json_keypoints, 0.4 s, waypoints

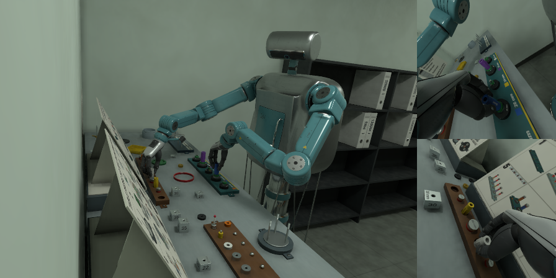R 624 -79 45, 0 0 -100, 87 50 0, 14, tips 15 29 124, 24 58 125, 6 59 125. L 345 -19 77, 0 0 -100, -26 97 0, 14, tips 15 -33 124, 23 -63 125, 6 -61 126. Base. Camera 879 1018 514, -40 -88 -26, -91 39 10
{"right": {"points": [624.1, -79.3, 165.4, 609.6, -87.9, 45.4, 639.3, -70.7, 45.4], "thumb": [14.9, 28.7, 124.3], "index": [24.1, 57.6, 125.5], "middle": [6.2, 58.5, 125.1]}, "left": {"points": [345.2, -19.2, 197.3, 340.6, -2.7, 77.3, 349.5, -35.9, 77.3], "thumb": [14.9, -32.6, 124.3], "index": [23.4, -62.9, 125.3], "middle": [6.0, -61.1, 125.6]}, "base": [0.0, 0.0, 0.000]}

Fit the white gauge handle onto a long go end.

{"right": {"points": [624.1, -79.3, 165.6, 615.6, -84.4, 45.6, 633.4, -74.1, 45.6], "thumb": [15.9, 41.7, 121.3], "index": [22.9, 49.7, 123.6], "middle": [6.1, 53.4, 122.7]}, "left": {"points": [345.2, -19.4, 191.0, 342.5, -9.8, 71.0, 347.8, -29.2, 71.0], "thumb": [15.9, -46.5, 120.3], "index": [22.4, -54.7, 123.2], "middle": [6.0, -56.0, 123.6]}, "base": [0.1, 0.1, 0.000]}
